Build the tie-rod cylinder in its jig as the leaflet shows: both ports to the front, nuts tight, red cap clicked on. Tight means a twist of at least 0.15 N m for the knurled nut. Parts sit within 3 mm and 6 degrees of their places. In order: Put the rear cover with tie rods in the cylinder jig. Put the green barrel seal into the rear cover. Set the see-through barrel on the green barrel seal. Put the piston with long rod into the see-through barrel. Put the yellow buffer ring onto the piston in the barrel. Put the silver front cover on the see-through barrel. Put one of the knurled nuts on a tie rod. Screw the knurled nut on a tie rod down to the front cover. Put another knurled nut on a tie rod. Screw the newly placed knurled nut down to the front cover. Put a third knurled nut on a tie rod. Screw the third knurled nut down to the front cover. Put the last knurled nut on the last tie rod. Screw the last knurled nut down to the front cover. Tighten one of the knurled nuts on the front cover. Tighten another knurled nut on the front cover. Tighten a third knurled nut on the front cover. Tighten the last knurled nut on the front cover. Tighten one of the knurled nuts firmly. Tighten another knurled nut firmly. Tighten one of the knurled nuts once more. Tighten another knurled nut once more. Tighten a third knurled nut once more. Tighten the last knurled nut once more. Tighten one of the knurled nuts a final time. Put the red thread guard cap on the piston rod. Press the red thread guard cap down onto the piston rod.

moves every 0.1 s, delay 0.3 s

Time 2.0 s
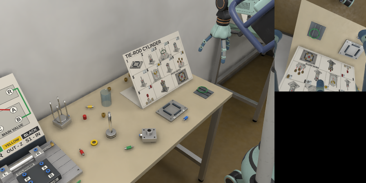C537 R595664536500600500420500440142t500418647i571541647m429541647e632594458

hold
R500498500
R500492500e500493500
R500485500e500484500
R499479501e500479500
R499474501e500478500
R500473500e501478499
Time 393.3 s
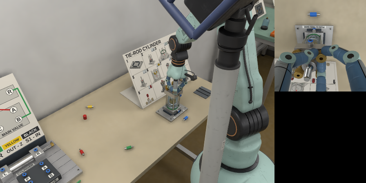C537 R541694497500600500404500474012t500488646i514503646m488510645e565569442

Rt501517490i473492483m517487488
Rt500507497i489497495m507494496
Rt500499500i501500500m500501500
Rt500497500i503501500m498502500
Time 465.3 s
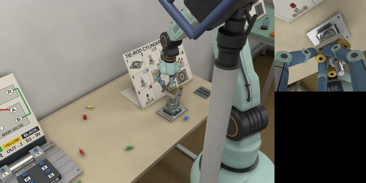C537 R533694506500600500596500471018t500484645i516505644m487513644e561573447

Rt500499500m499501501
Rt500497501i501501501m497501502
Rt500496501i501503502m495500502
Ri502504502
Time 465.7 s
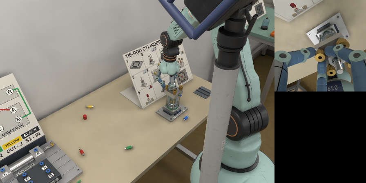C537 R533693506500600500596500471021t500482645i518507644m486512644e561572447

Rt500497501i502503501m496500501
Ri502503501
R500500500500497500500i501502501m498500501
R500500500500486500500t500504499i494498498m506496498
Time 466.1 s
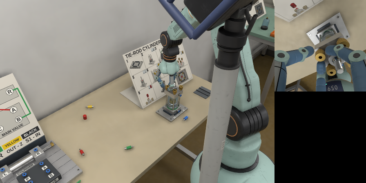C537 R533693506500600500596500471027t500478646i519509646m482512646e561572447

R500501501500473500500t500512495i485492493m515490493
R500501501500467500500t500519491i477487486m523486486
R500501500500469500500t500513494i484491491m516490490
R499500500500480500500t500514492i480488486m523489485
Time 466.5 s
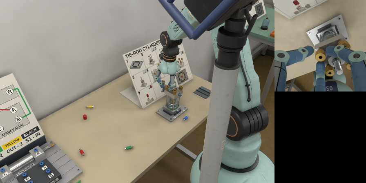C537 R533693506500600500600500492018t500481645i514508644m486509644e561573447

Rt500516492i479486485m525490484
Ri480485485m526491484
hold
R500501500i481484485m527491483
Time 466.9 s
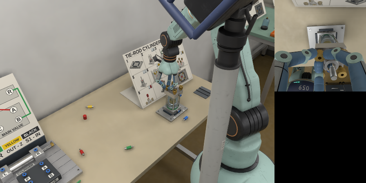C537 R533693506500600500598500522013t500486643i510509643m485505644e561573447

R500502500
hold
R500502500500502500500
R500502499500514500500i482483485m527492483
R500502499500526500500
R500502500500532500500
